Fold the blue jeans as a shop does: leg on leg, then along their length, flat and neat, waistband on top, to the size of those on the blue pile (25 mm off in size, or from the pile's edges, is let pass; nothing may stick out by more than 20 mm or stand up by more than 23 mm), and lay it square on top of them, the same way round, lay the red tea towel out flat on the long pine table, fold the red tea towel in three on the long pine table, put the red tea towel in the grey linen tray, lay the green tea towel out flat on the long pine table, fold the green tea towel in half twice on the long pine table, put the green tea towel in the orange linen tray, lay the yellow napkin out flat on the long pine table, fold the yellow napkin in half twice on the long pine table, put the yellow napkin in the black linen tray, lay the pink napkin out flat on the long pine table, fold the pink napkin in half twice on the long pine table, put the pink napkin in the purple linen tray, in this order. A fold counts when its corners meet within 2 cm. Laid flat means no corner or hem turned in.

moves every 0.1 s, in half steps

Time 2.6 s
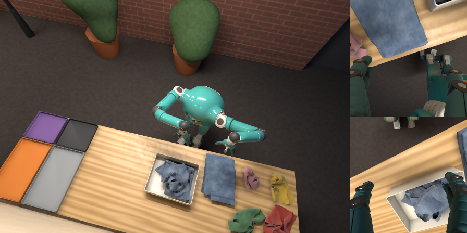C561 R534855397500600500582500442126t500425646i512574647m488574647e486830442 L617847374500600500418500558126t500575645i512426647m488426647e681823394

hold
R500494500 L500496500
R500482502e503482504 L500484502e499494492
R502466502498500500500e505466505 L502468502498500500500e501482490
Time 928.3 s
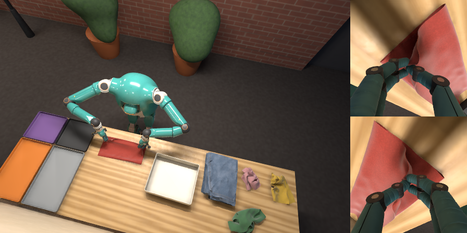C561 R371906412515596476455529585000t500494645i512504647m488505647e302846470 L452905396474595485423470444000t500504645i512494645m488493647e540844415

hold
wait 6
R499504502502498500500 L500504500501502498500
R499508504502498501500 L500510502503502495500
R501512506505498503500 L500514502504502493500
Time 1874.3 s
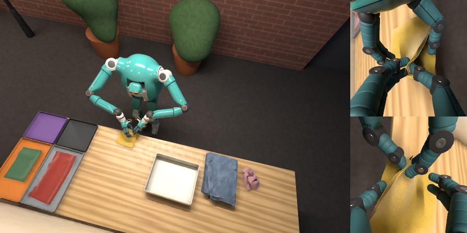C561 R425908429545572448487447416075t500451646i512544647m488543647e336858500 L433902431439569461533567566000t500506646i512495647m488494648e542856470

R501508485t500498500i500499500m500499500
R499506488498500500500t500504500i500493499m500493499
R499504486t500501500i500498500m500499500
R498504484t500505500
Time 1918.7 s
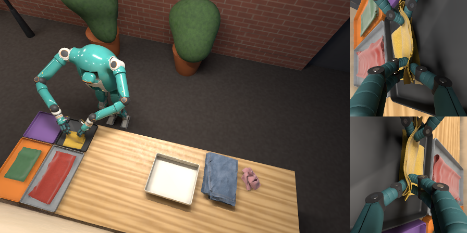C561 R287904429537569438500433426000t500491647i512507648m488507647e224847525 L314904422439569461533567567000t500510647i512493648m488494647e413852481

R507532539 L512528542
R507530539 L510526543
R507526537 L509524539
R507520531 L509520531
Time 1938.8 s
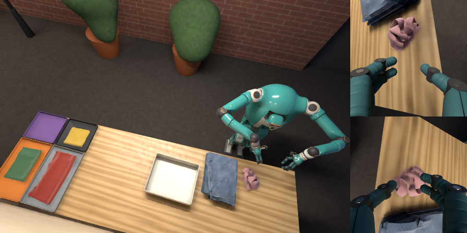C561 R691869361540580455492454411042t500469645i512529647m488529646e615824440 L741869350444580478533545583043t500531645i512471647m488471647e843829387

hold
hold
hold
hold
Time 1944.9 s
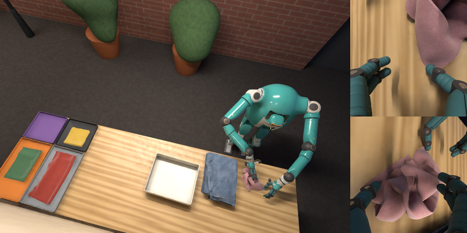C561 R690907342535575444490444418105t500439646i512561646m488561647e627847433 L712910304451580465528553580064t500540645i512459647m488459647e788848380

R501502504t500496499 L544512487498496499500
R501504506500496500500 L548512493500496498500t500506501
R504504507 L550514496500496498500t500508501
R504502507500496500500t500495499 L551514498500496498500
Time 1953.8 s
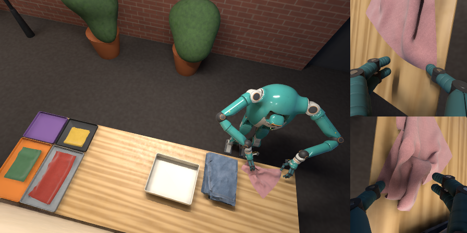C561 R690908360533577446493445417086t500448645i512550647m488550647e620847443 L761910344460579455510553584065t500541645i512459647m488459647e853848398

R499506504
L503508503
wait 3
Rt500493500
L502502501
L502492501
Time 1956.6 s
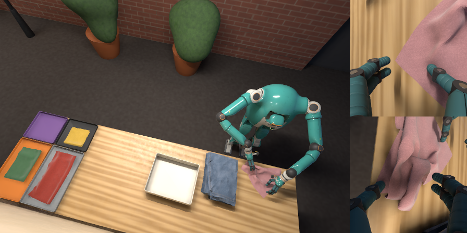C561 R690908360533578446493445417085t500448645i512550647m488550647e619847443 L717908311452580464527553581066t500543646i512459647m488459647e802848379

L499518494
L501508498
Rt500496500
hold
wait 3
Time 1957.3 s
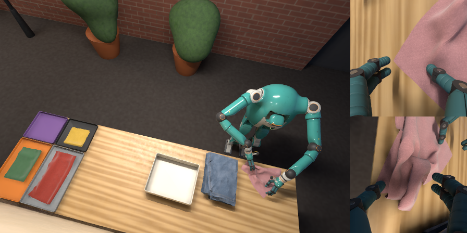C561 R690908360533578446493445417085t500448645i512550647m488550647e619847443 L717910310452580464527553581065t500541645i512459647m488459647e800849380

L498502500
L498504500
Lt500501500
hold
L498504499t500502500
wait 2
Lt500503501
L501504498
Rt500495500 L503504495500498500500
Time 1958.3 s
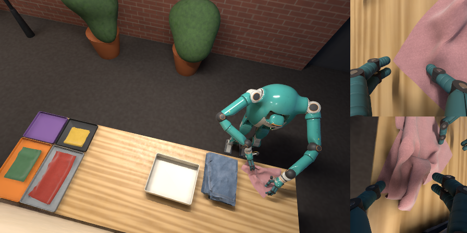C561 R690908360533578446493445417085t500448645i512550647m488550647e619847443 L717910310452580464527552581065t500541646i512459647m488459647e800849380

L506506490500496500500
L511506485498496500500
Rt500495500 L514508480498496500500
L518508479498494499500t500503500
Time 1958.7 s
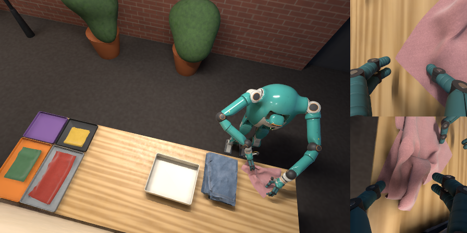C561 R690908360533578446493445417085t500448646i512550647m488550647e619847443 L718910308453580463524553582065t500541646i512459647m488459647e800849380

L518508479498494499500
L520510479498494499500
L520510479500494500500
R498504500 L520510479500494500500t500504500
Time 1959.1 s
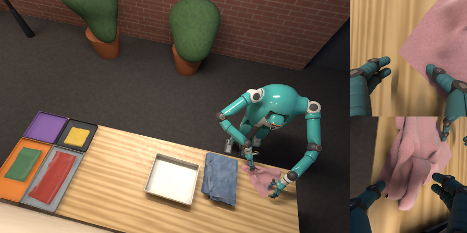C561 R690908360533578446493445417085t500448646i512550647m488550647e619847443 L721910304454580461521552583065t500541645i512459647m488459647e799849379

L522510480498494499500
L522510482498494499500
R500506500 L524510482498494499500
L522512482498492499500t500505501
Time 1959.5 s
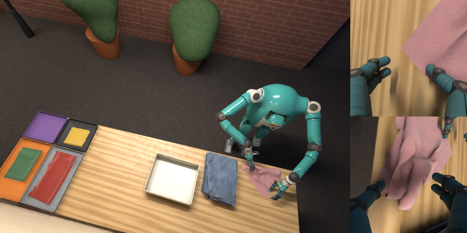C561 R690908360533577446493445417085t500448646i512550647m488550647e619847443 L725910301456580459517553583065t500541645i512459647m488459647e800849379

L523512484500492498500
L525512484500494498500
L526512481498494499500t500506500
R500504500 L527514483498492499500
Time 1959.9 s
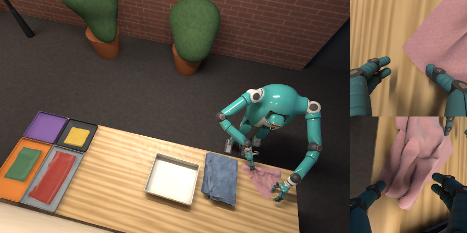C561 R690908360533578446493445417085t500448646i512550647m488550647e619847443 L728910298458580457513553584065t500541645i512459647m488459647e800848379

L527514483500492498500
L529512485499492496500t500506501
L529512485497492497500t500507501
Rt500495499 L527514485498494499500
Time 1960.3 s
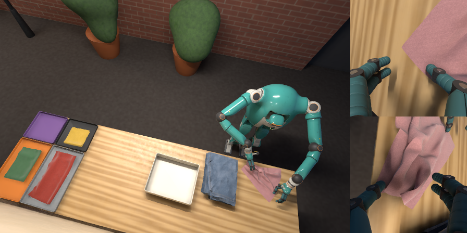C561 R690908360533578446493445417085t500448646i512550647m488550647e619847443 L732910296461580454508553585065t500542645i512459647m488459647e802848379

R500506500 L526514488498494499500
L524514490500494498500
L520514491
L517514492497498497500t500507501
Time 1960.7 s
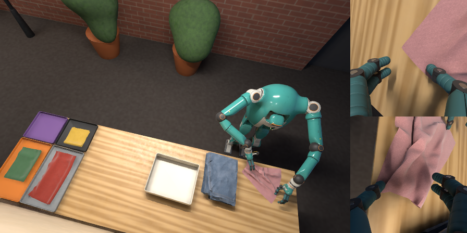C561 R690908360533578446493445417085t500448645i512550647m488550647e619847443 L736910294462580453505552585066t500542645i512459647m488459647e803848379

L513514495497498497500
L512514497
hold
hold
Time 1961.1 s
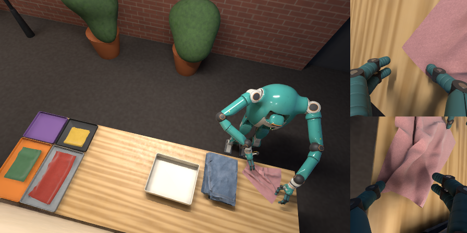C561 R690908360533578446493445417085t500448645i512550647m488550647e619847443 L736910294462579453504553585066t500542646i512459647m488459647e803848379

hold
Lt500507500
L509512496t500512500i500496500m500495500
L509506496t500522499i500487500m500487500
L507496494t500524498
Rt500496500 L501488498t500524497m500491500
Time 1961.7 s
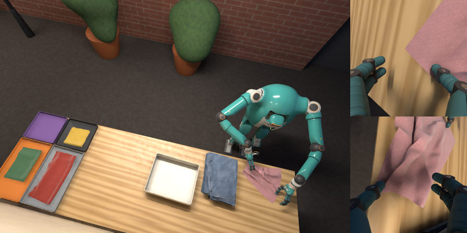C561 R690908360533578446493445417086t500447645i512550647m488550647e619847443 L737908293463580452504553585090t500555646i512448647m488448647e804847379

L494480501498502499500t500519497
L483472506496506499500
L470466513494510501500t500498501i500499500
L458472522494510501500t500489502
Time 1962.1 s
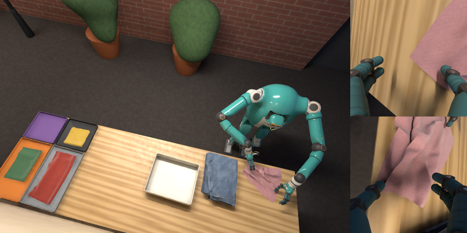C561 R690908360533578446493445417086t500447645i512550647m488550647e619847443 L732902295460578452509556583104t500567644i512446647m488446647e805844378

L449478529496510501500t500488502
L442482534496510501500t500491501
L441488537494510501500
Rt500497501 L443494536494510501500
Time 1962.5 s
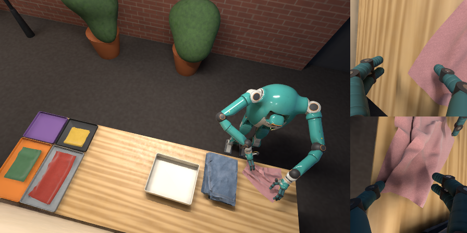C561 R690908360533578446493445417086t500447645i512550647m488550647e619847443 L720898302456576452514559579093t500556646i512446647m488446647e803843377

Rt500498501 L444498534496510499500
L445504536496510499500
Rt500498500 L445512536494510501500
L445516536494512501500
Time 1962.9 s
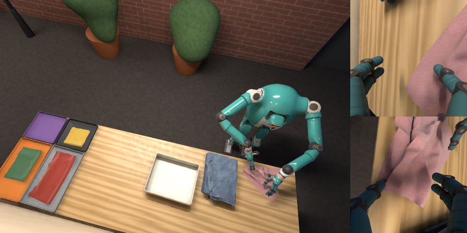C561 R690908360533578447493445416086t500448646i512550647m488550647e619847443 L708899310452574452520562576093t500555646i512446647m488446647e798844378

L447516535494512501500
Rt500497499 L452516532494510501500
L459520526494510501500
L471526517
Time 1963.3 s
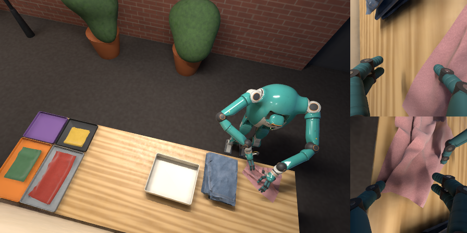C561 R690908360533578447493445416086t500448646i512550647m488550647e619847443 L698902316448571453526566571093t500555646i512446647m488446647e793847379

L482534510
Rt500498500 L491532506
L495524503
hold
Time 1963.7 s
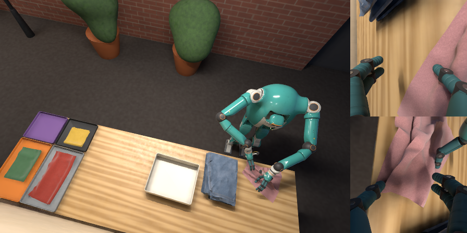C561 R690908360533578446493445417085t500448645i512550647m488550647e619847443 L696907318448571453526566571090t500553646i512446647m488446647e790850381

hold
Lt500503500
Lt500504500
L500508498t500505500
R500504498 Lt500506500
L500506498
Lt500507499
L500504500t500508499
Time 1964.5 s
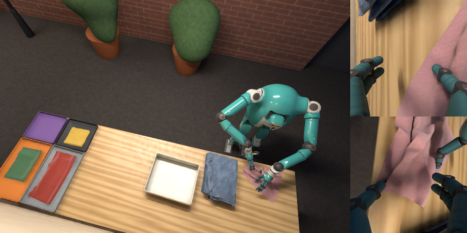C561 R690908360533578447493446416085t500448645i512550647m488550647e619847443 L696907318448571453526565571090t500553646i512446647m488446647e790849380

Lt500508499
Lt500508499
L502506500500500500500t500508499
Lt500508499
Lt500509499
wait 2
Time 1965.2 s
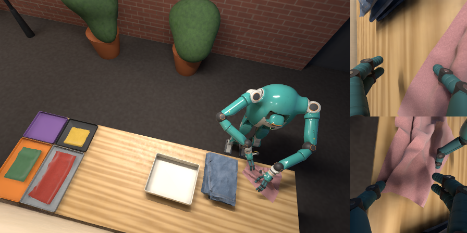C561 R690908360533578447493446416085t500448645i512550647m488550647e619847443 L695907317448571453526566571091t500554646i512446647m488446647e790849380

L501506498t500509499
L501506494
L502508489500498500500
L502508483500496500500
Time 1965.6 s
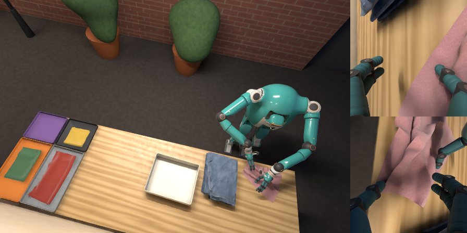C561 R690908360533578446493445417085t500448645i512550647m488550647e619847443 L695906316448571453525565571095t500558645i512446647m488446647e789849380

L505510476
R500506498 L505510470500496498500t500503500
L507510468498494499500t500502500
L507508470t500501500
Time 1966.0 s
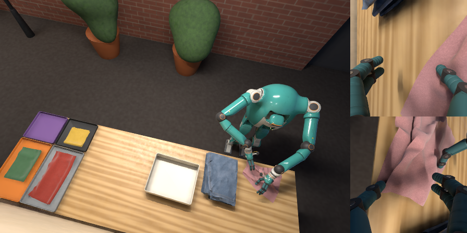C561 R690908360533578447493445416085t500448645i512550647m488550647e619847443 L696906311450572452523565573097t500560645i512446647m488446647e785848381

L507508470498496500500t500500501
L507508470498494500500t500500501
R500504498t500497500 L506506472t500499500
L506506472498494499500
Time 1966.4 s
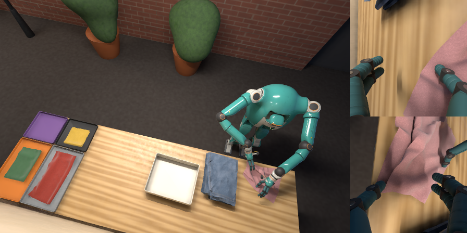C561 R690908360533578447493446416085t500448645i512550647m488550647e619847443 L697906306451572451521564574094t500557645i512446647m488446647e782847381

L508506471498494500500t500499500
L506506474498494500500
L508506473498494500500
L508506475498494499500
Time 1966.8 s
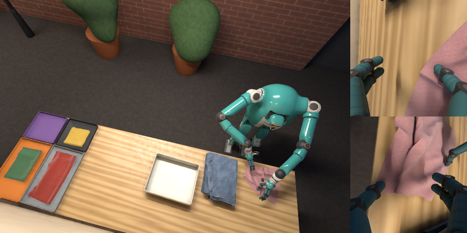C561 R690908360533578447493445416086t500448646i512550647m488550647e619847443 L698907301453572449517565574093t500556646i512446647m488446647e777847383

L510506475498492499500
L510506475498492500500t500501500
L510508475498494500500
L509508479
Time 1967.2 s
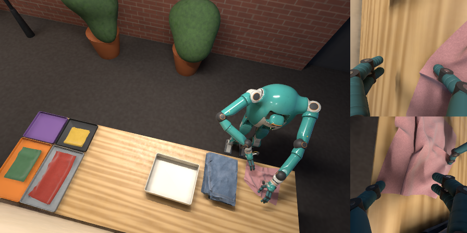C561 R690908360533578446493445417086t500448646i512550647m488550647e619847443 L700907296455571446513565575092t500555646i512446647m488446647e770846385

R500506500 L507508486500496498500t500501500
L507508488
hold
hold
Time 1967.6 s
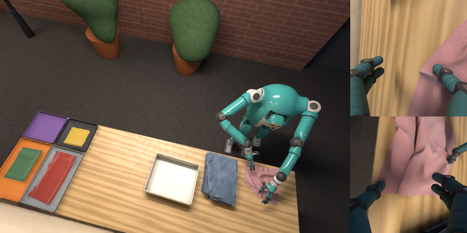C561 R690908360533578446493445417085t500448646i512550647m488550647e619847443 L700907295456572446513565575091t500554646i512446647m488446647e764844388

Lt500503500
hold
Rt500503500i500496500m500496500 L503504495t500498500i500504500m500504500
R500500498t500504500i500495500m500491500 L501494496t500489500i500512500m500511500e526504488
R500496498t500504500i500495500m500496500 L500484498i500512500m500511500e550502476
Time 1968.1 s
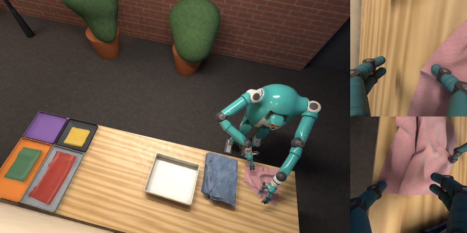C561 R690909360533578447493446416078t500451646i512547647m488545647e619847443 L700906295457572445513565575079t500548646i512453647m488452647e765845387

R501488498t500503500i500495500m500495500 L503470503t500491500i500505500m500504500e557494472
R502486500500502500500t500502500i500495500m500496500 L507464511i500504500m500505500e558486474
R500488500t500502500 L521468518501500498500t500501500i500505500m500505500
R500496498500502500500t500503500i500497500 L537478524505500495500t500504500i500502500m500503500
